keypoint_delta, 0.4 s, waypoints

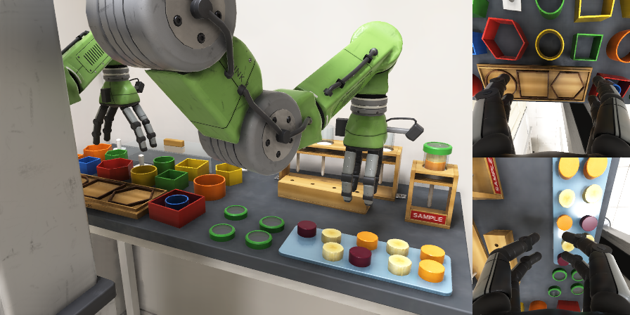R 226 287 656, 0 100 1, -44 1 -90, 34, tips 18 -25 146, 18 25 147, -18 25 147, -18 -25 146. L -282 249 907, 0 100 0, 90 0 -44, 126, tips 18 74 147, 18 -74 147, -18 -74 147, -18 74 147. Base. Camera 387, -1 31 95, 100 2 0

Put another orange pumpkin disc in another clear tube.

R508545464503501502499500494t500499500i500500500m500500500r500500500 L500500500500500500500500500 B500500500
